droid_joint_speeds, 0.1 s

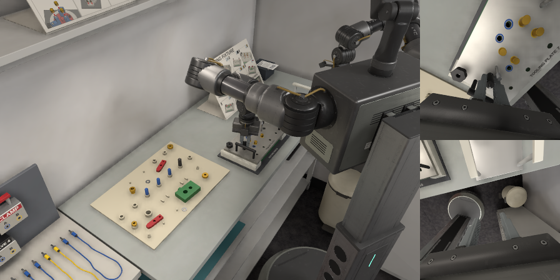R joints 108 37 -116 127 -70 3 -33, 427 -252 201, 0 0 -100, 50 -87 0, 44. L joints 91 27 -120 115 -62 -11 -44, 431 201 77, 0 0 -100, -64 -77 0, 15. Torso joints 855. Base. Camera -552 832 1043, 70 -33 -63, -43 -90 0

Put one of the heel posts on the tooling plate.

[0.00, 0.00, 0.00, 0.01, 0.00, 0.00, 0.01, 0.60, -0.03, 0.00, -0.01, -0.02, 0.02, -0.03, -0.02, 0.73, 0.000, 0.000, 0.000, 0.00]
